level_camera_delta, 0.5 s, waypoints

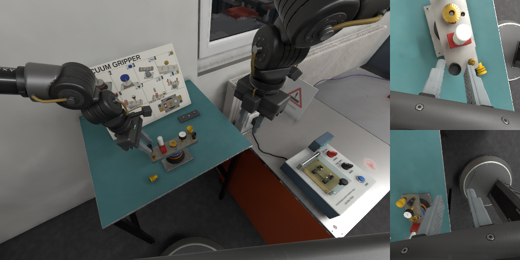R 149 351 307, 0 100 0, 64 0 -77, 36. L -165 500 333, 36 93 5, 7 2 -100, 30. Base. Camera 622, 0 78 63, 100 0 0

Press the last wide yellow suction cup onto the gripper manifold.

R500500500 L464475471529541499500 B500500500
